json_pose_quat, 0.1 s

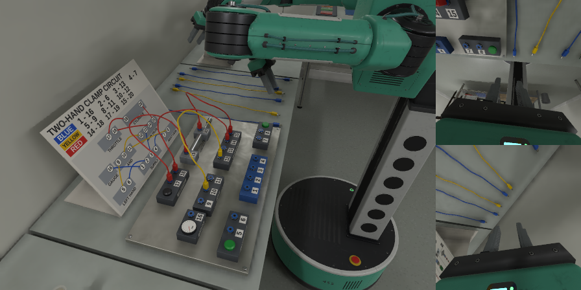R 738 -143 217, 57 -4 -82, 56 74 36, 36. L 373 72 167, -50 7 -86, -12 -99 -1, 35. Base. Camera 281 1007 684, 23 -73 -65, -96 -29 -1
{"right": {"position": [0.738, -0.143, 0.217], "rotation": [0.285, 0.346, 0.889, 0.091], "gripper": 0.036}, "left": {"position": [0.373, 0.072, 0.167], "rotation": [0.021, -0.963, 0.059, 0.262], "gripper": 0.035}, "base": [0.000, 0.000, 0.000]}

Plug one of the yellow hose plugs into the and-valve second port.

{"right": {"position": [0.747, -0.140, 0.221], "rotation": [0.324, 0.279, 0.901, 0.068]}, "left": {"position": [0.368, 0.059, 0.146], "rotation": [0.024, -0.946, 0.062, 0.317]}}
